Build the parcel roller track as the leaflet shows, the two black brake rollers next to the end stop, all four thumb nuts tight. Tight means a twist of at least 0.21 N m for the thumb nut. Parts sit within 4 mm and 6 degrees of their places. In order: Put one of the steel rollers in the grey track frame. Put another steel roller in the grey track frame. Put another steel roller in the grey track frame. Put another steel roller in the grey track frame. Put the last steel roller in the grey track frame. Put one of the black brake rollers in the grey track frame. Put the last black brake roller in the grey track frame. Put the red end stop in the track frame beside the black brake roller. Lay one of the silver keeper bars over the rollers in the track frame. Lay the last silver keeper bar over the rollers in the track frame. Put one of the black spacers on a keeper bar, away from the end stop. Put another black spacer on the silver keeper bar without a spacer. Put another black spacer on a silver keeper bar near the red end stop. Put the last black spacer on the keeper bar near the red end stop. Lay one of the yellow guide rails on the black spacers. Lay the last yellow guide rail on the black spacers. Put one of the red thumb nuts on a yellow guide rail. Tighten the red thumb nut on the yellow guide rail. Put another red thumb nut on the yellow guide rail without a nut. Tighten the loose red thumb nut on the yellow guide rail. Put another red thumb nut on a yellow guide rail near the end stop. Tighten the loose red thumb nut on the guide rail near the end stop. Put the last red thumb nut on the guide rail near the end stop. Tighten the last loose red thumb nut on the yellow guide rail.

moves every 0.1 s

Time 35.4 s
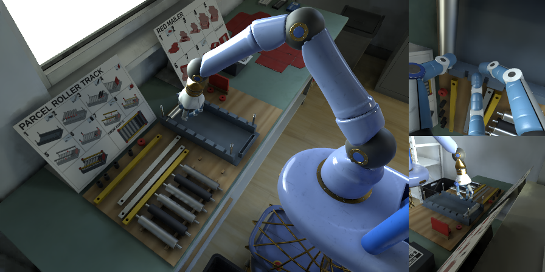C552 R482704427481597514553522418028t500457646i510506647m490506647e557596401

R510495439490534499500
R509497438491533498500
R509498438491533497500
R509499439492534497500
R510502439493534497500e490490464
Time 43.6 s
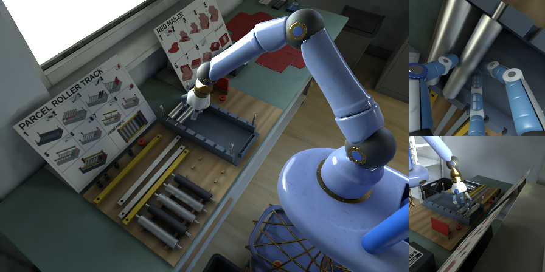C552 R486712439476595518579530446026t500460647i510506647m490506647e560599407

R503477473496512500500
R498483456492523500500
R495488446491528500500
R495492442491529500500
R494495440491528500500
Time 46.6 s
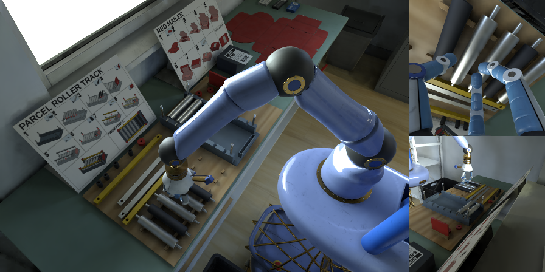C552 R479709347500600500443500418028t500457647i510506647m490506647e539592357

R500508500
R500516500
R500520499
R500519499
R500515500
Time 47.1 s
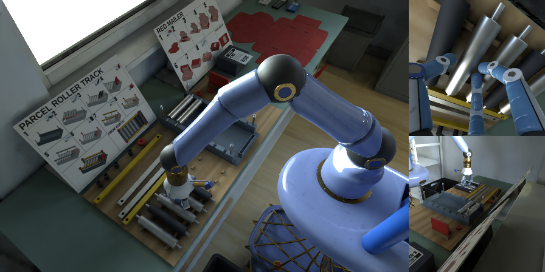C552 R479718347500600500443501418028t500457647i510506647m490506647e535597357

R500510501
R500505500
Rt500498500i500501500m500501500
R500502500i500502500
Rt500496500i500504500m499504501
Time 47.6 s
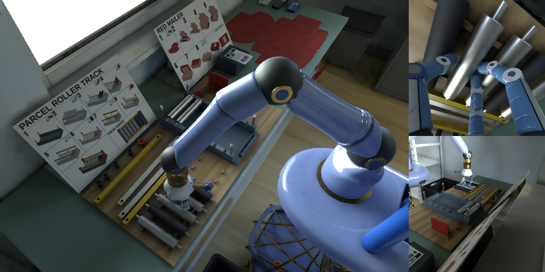C552 R478719347500600501443500418026t500458646i510504646m490504646e534598357

Rt500502500i498500500m502500500
Rt500504501i496499501m504499501
hold
Rt500501500i496499500m504499500
Rt500505498i494497496m506497496
Rt500517495i482490486m518490486
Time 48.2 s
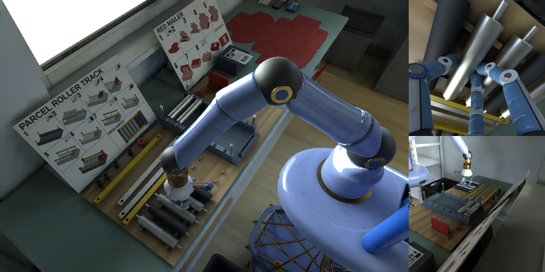C552 R478719347500600501443501418020t500460647i507503647m493503647e534598357

R500500500t500527491i472484475m528484475
Rt500529489i470483472m530483472
R500497501t500529489
R501488506500496501500
R503478513500492501500
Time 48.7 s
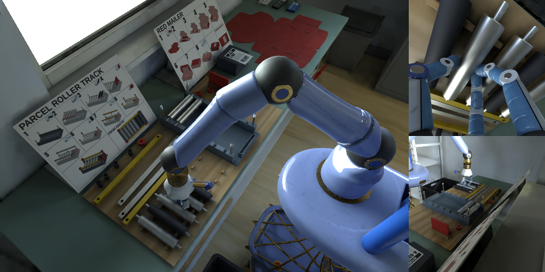C552 R478718348500600500445500417016t500463646i505502645m495502645e535597358

R505475520501489501500
R504478522502487502500
R503487515501491501500
hold
hold
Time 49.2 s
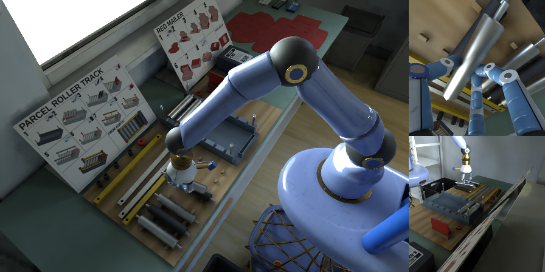C552 R480709356497600501459500409016t500464646i505502645m495502645e541591363

hold
R502493511501495500500
R505486523502489501500
R508484537503482502500
R510487546504476503500
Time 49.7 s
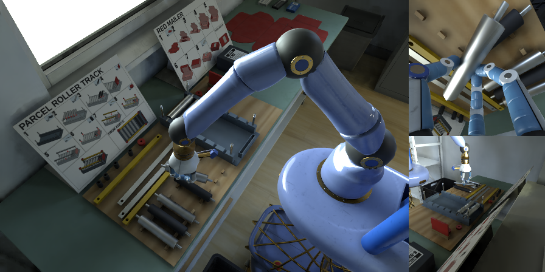C552 R482705365495600504473502404016t500464646i505503645m495503645e545588367

R511490553505473503500
R511492555505473502500
R512494555506473501500
R511496555506472502500
R511497555507472502500
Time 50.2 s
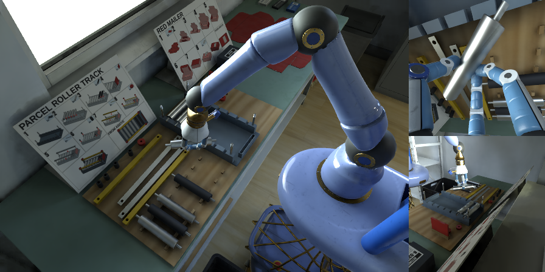C552 R487701394487599509522511403016t500464646i505503645m495503645e555584382

R512498555508473501500
R512500554508473501500
R511502553508473501500
R511505552508473500500
R510507548509474500500
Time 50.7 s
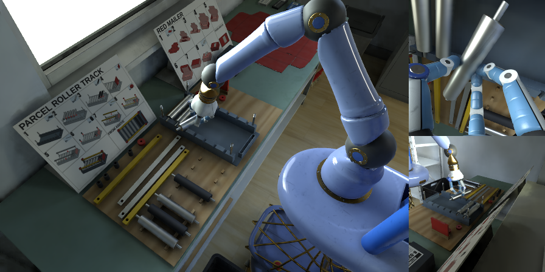C552 R493702423479597514565524428016t500464646i505503645m495503645e564587397

R507511536507480500500
R505512523505487500500
R502508511
R501502503501498501500
R500499500
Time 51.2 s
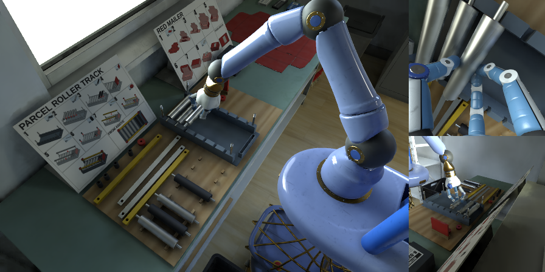C552 R495707434476596516579529446015t500464646i505503645m495503645e567592404

hold
R500500500
R500506499
R501513499
R501516500
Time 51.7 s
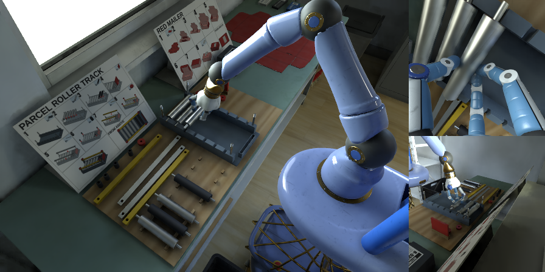C552 R495709434476596517579529446015t500464646i505503645m495503645e566593405

R500514500
R500507500
R500502500
hold
hold
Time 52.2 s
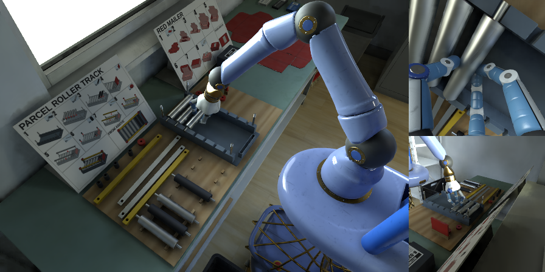C552 R495713434476596517579530446015t500464646i505503645m495503645e564595405

Rt500491500i505503502m495503502
Rt500486500
Rt500482499
R500500500t500491500
Rt500501500i502501500m498501500
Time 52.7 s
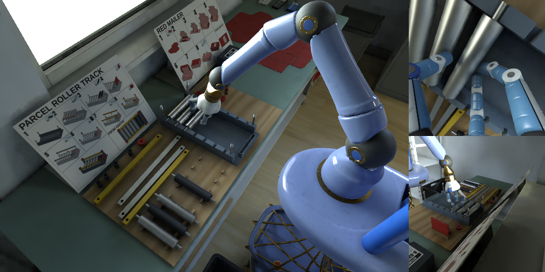C552 R495713434475595517579530446031t500452645i509505647m491505647e564595405

Rt500508501
hold
hold
Rt500502500
hold
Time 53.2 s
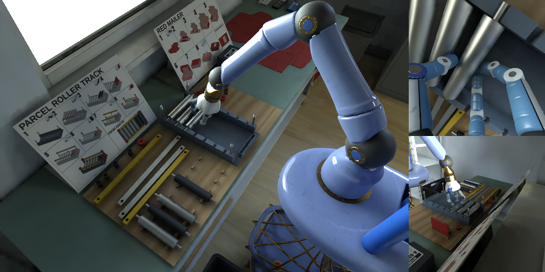C552 R495713434475596517579530446027t500460646i511506647m490506647e564595405

hold
hold
R503488496500501500500
R504477489499504500500
R498476471496513500500
